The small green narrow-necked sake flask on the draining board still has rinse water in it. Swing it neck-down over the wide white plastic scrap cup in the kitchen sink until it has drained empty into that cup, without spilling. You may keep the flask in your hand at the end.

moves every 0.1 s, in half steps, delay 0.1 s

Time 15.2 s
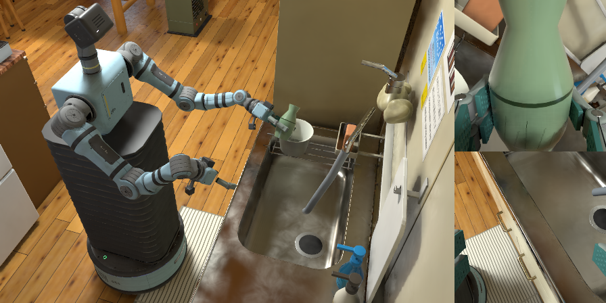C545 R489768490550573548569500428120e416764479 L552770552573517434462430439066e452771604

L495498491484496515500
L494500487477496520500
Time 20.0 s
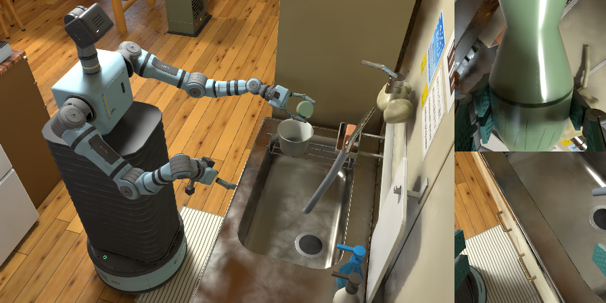C545 R489768490550573548569500428120e416764479 L572758565585516450542423548065e463754604

L498498501592518446500
L498500501594518446500
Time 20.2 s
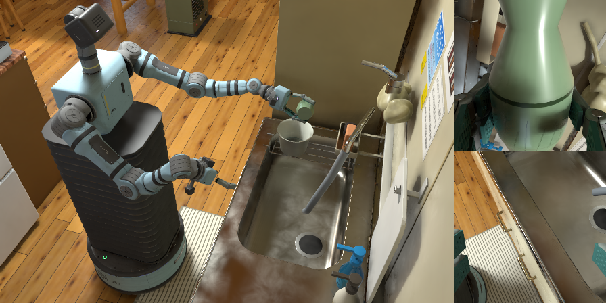C545 R489768490550573548569500428120e416764479 L572758564585516450527405516065e463753603

L500500500590516447500
L500498500592516446500
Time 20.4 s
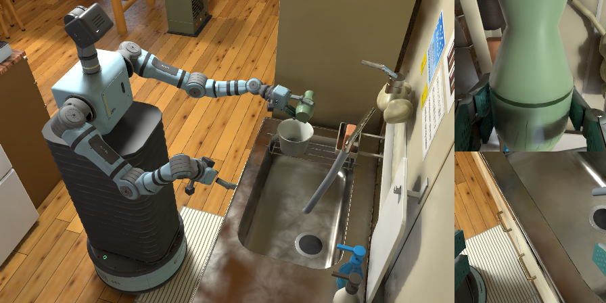C545 R489768490550573548569500428120e416764479 L572758564585516450507402481065e463754604

L498498501590516447500
L498498501592518446500
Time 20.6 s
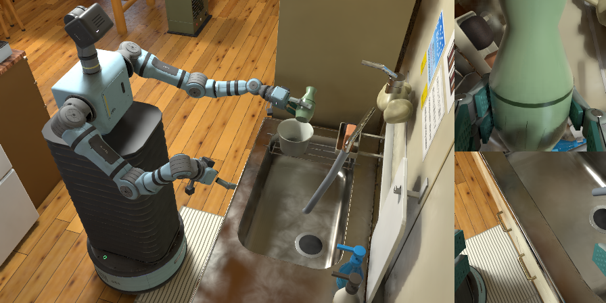C545 R489768490550573548569500428120e416764479 L572758564586516451486415450065e463754603

L500498500590518447500
L500498500583516451500
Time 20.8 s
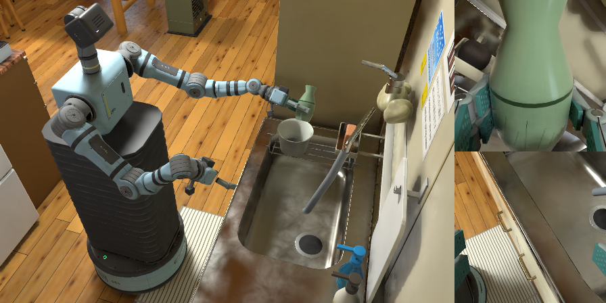C545 R489768490550573548569500428120e416764479 L572758564585516450468441426065e463754604

L500500500565512461500
L498500501548508473500
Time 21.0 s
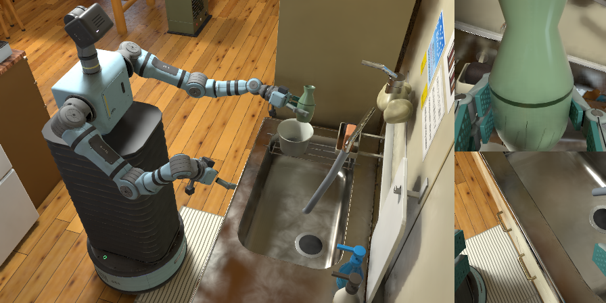C545 R489768490550573548569500428120e416764479 L572758564585515450455474415065e463753604

L498498501525504486500
hold
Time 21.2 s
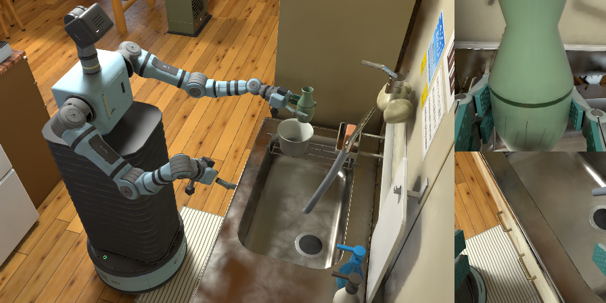C545 R489768490550573548569500428120e416764479 L572758564585516450450495413065e463754604

L500498500502500499500
hold
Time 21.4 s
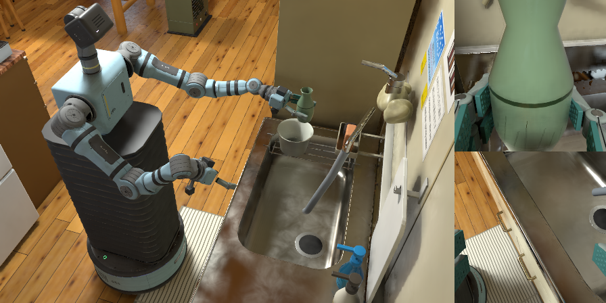C545 R489768490550573548569500428120e416764479 L572758564585516450450499414065e463754604

hold
hold
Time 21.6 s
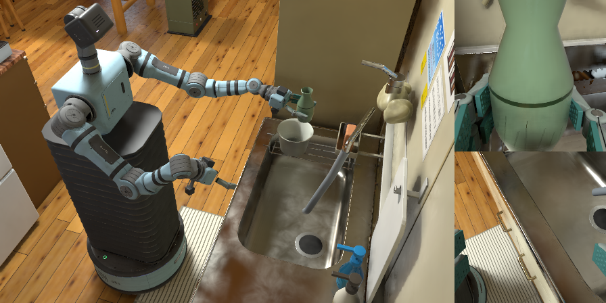C545 R489768490550573548569500428120e416764479 L572758564585516450450500414065e463753604

hold
hold
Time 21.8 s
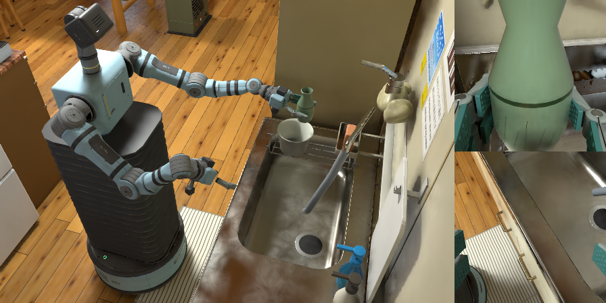C545 R489768490550573548569500428120e416764479 L572758564585516450450500414065e463753604

hold
hold
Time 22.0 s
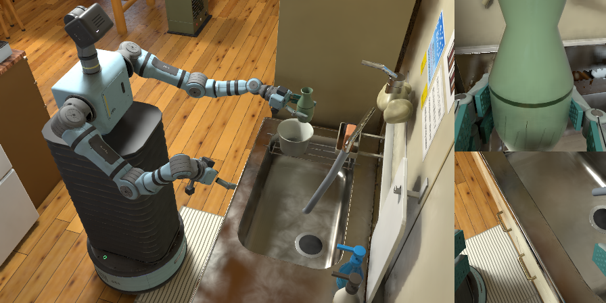C545 R489768490550573548569500428120e416764479 L572758564585516450450500414065e463753604

hold
hold
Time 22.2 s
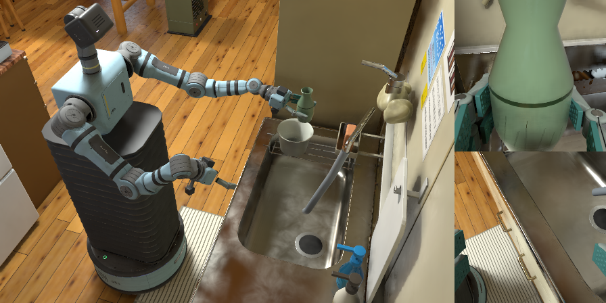C545 R489768490550573548569500428120e416764479 L572758564585516450450500414065e463753604

hold
hold
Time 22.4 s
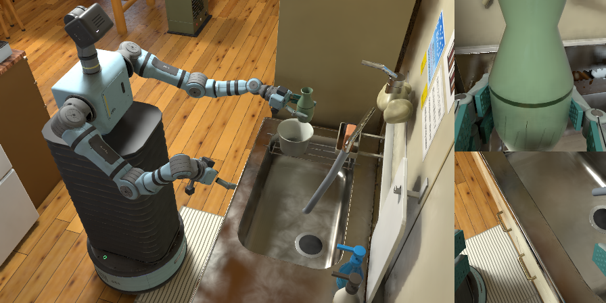C545 R489768490550573548569500428120e416764479 L572758564585516450450500414065e463753604

hold
hold
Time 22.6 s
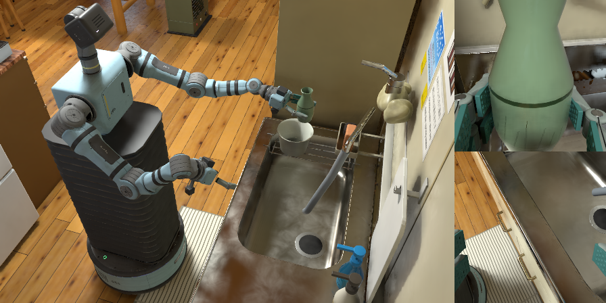C545 R489768490550573548569500428120e416764479 L572758564585516450450500414065e463753604

hold
hold
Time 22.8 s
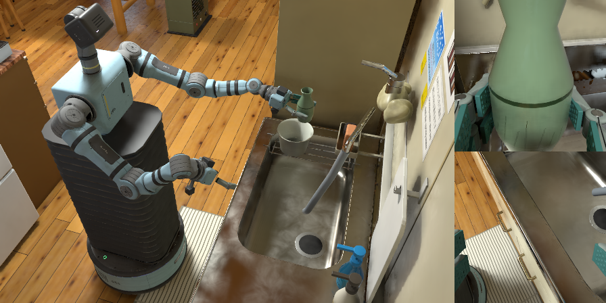C545 R489768490550573548569500428120e416764479 L572758564585516450450500414065e463753604

done
